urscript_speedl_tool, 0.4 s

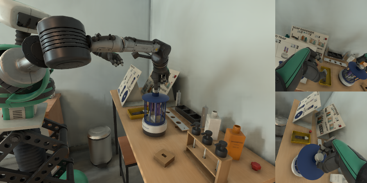R 92 205 654, -1 100 0, 23 1 97, 23, tips 14 28 124, 24 67 125, 6 65 124, -10 40 62, -21 40 56. L -120 116 907, 51 64 -57, -75 0 -67, 17, tips 15 -25 124, 16 -69 125, 7 -43 74, -10 -40 66, -22 -39 60. Camera 442, 0 31 95, 100 0 0

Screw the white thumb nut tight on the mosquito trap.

speedl(in_tool([0.002, 0.002, -0.002, -0.02, 0.00, 1.29]), a=5) # right
rq_move(234) # right
set_thumb([-0.003, -0.015, 0.005]) # right
set_index([0.002, 0.009, 0.002]) # right
set_middle([0.001, 0.006, 0.002]) # right
set_ring([0.000, 0.000, -0.002]) # right
set_little([-0.002, 0.000, -0.003]) # right
speedl(in_tool([0.000, 0.000, 0.000, 0.00, 0.00, 0.00]), a=5) # left
rq_move(211) # left
set_thumb([0.000, 0.000, 0.000]) # left
set_index([0.000, 0.000, 0.000]) # left
set_middle([0.000, 0.000, 0.000]) # left
set_ring([0.000, 0.000, 0.000]) # left
set_little([0.000, 0.000, 0.000]) # left
